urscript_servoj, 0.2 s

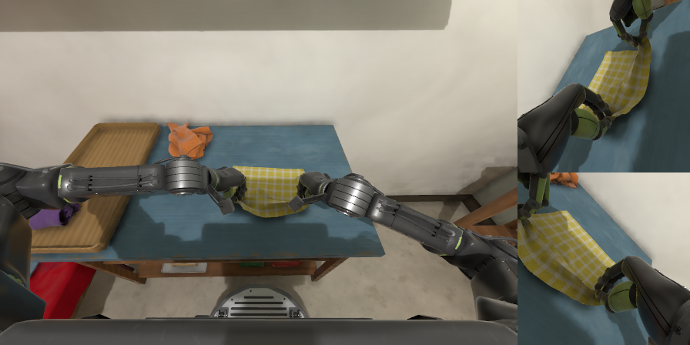R joints 35 47 -55 134 24 -83 57, 400 -139 824, 5 1 -100, 98 20 5, 0, tips 16 41 123, 24 53 125, 7 52 124, -11 43 56, -22 42 51. L joints 73 46 -93 126 44 -58 49, 398 70 829, 0 0 -100, -75 66 0, 0, tips 16 -42 123, 24 -55 125, 6 -55 124, -10 -43 56, -22 -42 51. Torso joints 369. Base. Head 0 51. Camera 97 0 1331, 62 0 -78, 0 -100 0
servoj([0.6119, 0.8257, -0.9686, 2.3352, 0.4108, -1.4520, 0.9890]) # right
rq_move(255) # right
set_thumb([0.016, 0.041, 0.123]) # right
set_index([0.024, 0.053, 0.125]) # right
set_middle([0.007, 0.052, 0.124]) # right
set_ring([-0.011, 0.043, 0.056]) # right
set_little([-0.022, 0.042, 0.051]) # right
servoj([1.2717, 0.8102, -1.6172, 2.2025, 0.7747, -1.0099, 0.8535]) # left
rq_move(255) # left
set_thumb([0.016, -0.042, 0.123]) # left
set_index([0.024, -0.055, 0.125]) # left
set_middle([0.006, -0.055, 0.124]) # left
set_ring([-0.010, -0.043, 0.056]) # left
set_little([-0.022, -0.042, 0.051]) # left
set_torso([0.369])
set_base([0.000, 0.000, 0.0000])
set_head([0.0017, 0.8986])

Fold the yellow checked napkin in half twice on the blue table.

servoj([0.6353, 0.8219, -0.9563, 2.3059, 0.4464, -1.4381, 0.9617]) # right
set_thumb([0.017, 0.053, 0.118]) # right
set_index([0.022, 0.046, 0.122]) # right
set_middle([0.006, 0.047, 0.121]) # right
set_ring([-0.011, 0.043, 0.055]) # right
set_little([-0.022, 0.041, 0.051]) # right
servoj([1.2951, 0.7979, -1.6047, 2.1582, 0.8249, -0.9964, 0.8140]) # left
rq_move(254) # left
set_thumb([0.016, -0.050, 0.119]) # left
set_index([0.023, -0.051, 0.123]) # left
set_middle([0.006, -0.052, 0.123]) # left
set_ring([-0.011, -0.043, 0.056]) # left
set_little([-0.021, -0.041, 0.052]) # left
set_head([0.0017, 0.8968])
